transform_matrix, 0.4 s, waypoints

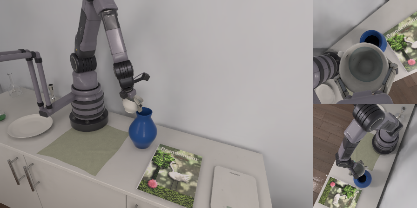R 301 -94 235, 1 38 -93, 94 -31 -12, 81. Camera 597 -736 664, -25 83 -51, 94 33 8
matrix: 0.336 0.942 0.008 0.301 0.871 -0.314 0.378 -0.094 0.358 -0.120 -0.926 0.235; gripper: 0.081

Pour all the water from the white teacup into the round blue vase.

matrix: 0.334 0.943 0.007 0.301 0.871 -0.311 0.379 -0.092 0.359 -0.121 -0.925 0.236; gripper: 0.072
